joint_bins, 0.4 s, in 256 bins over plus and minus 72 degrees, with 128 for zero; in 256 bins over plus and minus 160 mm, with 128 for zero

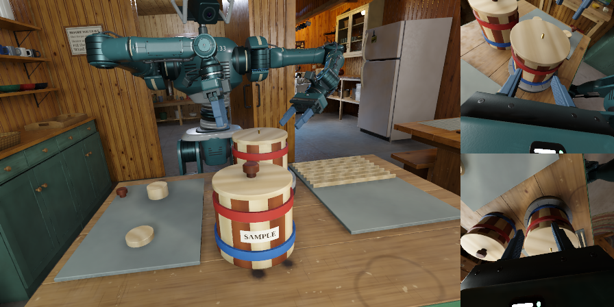R joints 99 16 -94 99 -87 79 8, 432 23 231, 11 12 -99, -96 26 -7, 56. L joints 87 91 -106 123 129 -35 -64, 388 245 195, 35 -74 -58, -91 -42 0, 60. Torso joints 491. Base. Camera 1155 -17 372, -95 7 -32, 10 99 -8

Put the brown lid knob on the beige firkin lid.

128 141 128 135 131 133 94 129 128 128 128 128 128 128 128 138 128 128 128 128
